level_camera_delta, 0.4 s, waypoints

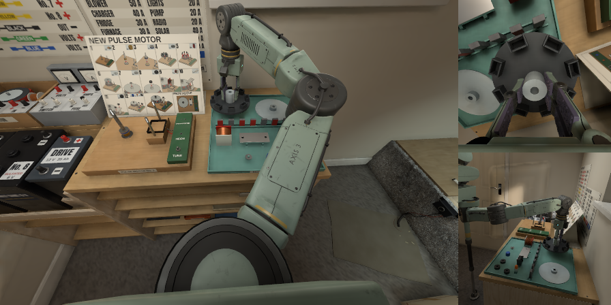R 4 376 602, 0 100 0, -95 0 30, 35. Base. Head -3 52. Camera 467, 0 78 62, 100 0 0

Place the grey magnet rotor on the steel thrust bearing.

R420451403500499500491 B500500500 E501499
